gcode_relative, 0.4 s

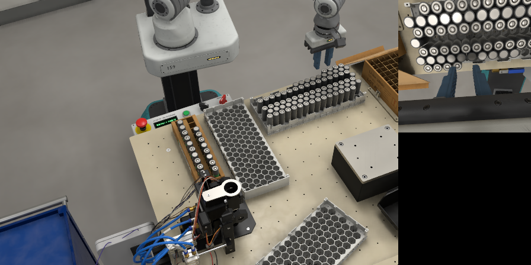R 430 407 110, 0 0 -100, 14 -99 0, 26. Camera 1484 -107 1144, -65 6 -76, 21 97 -9

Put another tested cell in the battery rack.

G91 G1 X23.5 Y-74.7 Z5.6
